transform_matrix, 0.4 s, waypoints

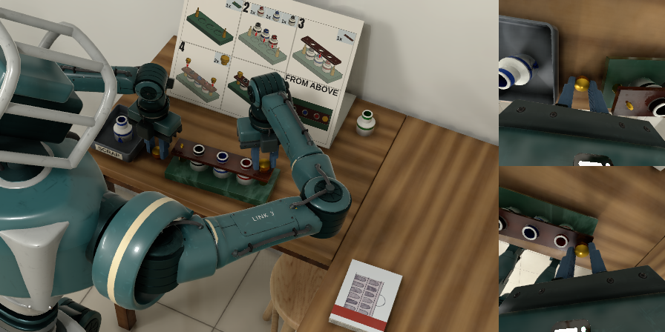R 509 -159 90, -1 -1 -100, 67 -74 0, 26. L 461 89 25, 0 0 -100, 0 -100 0, 26. Base. Camera -505 -719 1412, 56 33 -76, 53 -85 2
right matrix: 0.743 0.669 -0.008 0.509 0.669 -0.743 -0.009 -0.159 -0.011 0.001 -1.000 0.090; gripper: 0.026
left matrix: 1.000 0.002 -0.001 0.461 0.002 -1.000 0.001 0.089 -0.001 -0.001 -1.000 0.025; gripper: 0.026
base: 0.000 0.000 0.000

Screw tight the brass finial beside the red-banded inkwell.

right matrix: 0.996 0.087 -0.011 0.509 0.087 -0.996 -0.002 -0.159 -0.012 0.001 -1.000 0.090; gripper: 0.023
left matrix: 1.000 0.002 -0.002 0.461 0.002 -1.000 0.001 0.090 -0.002 -0.001 -1.000 0.025; gripper: 0.022
